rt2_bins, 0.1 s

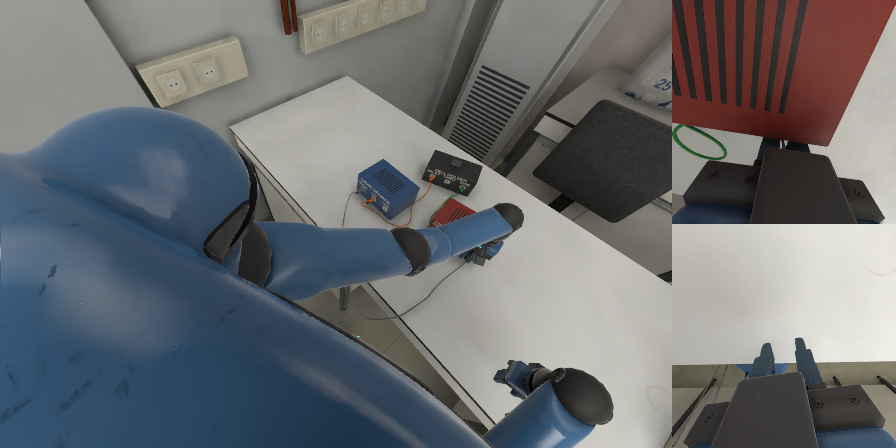R 357 -256 79, 12 -1 -99, 0 -100 1, 31. L 628 -33 39, 0 0 -100, 1 -100 0, 14. Base. Head 42 58. Camera 78 46 794, 40 36 -84, 67 -74 0

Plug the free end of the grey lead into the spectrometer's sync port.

0 128 128 128 128 128 128 171 126 129 128 127 128 128 171 128 128 128 128 128
